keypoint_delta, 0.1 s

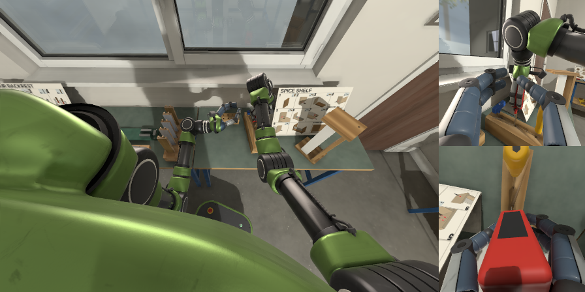R 222 641 531, -2 100 0, -95 -2 -30, 35, tips 0 -24 144, 12 28 146, -12 28 146. L 78 520 475, 79 -24 56, 58 1 -81, 16, tips 0 17 145, 12 -16 147, -12 -17 147. Base. Camera 831, 0 88 47, 100 0 0

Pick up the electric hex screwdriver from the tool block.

R499450501487499495515500503t500535481i500467487m500467487 L500500500502500496497500503t500501501i500500500m500500500 B500500500
